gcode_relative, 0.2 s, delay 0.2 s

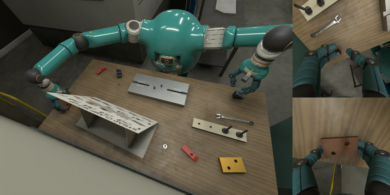R 595 -515 17, 0 0 -100, 97 24 0, 85, tips 0 -54 145, 12 47 147, -12 48 147. L 335 371 159, 0 0 -100, -50 -87 0, 24, tips 0 21 145, 12 -20 147, -12 -20 146. Base. Camera 789 146 660, -48 -26 -84, -34 94 -9

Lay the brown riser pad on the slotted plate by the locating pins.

T1 G91 G1 X-0.7 Y0.6 Z24.1 A0.0 B-0.1 C1.5 S69.9
T2 G91 G1 X0.0 Y0.0 Z0.0 A0.0 B0.0 C0.0 S24.0
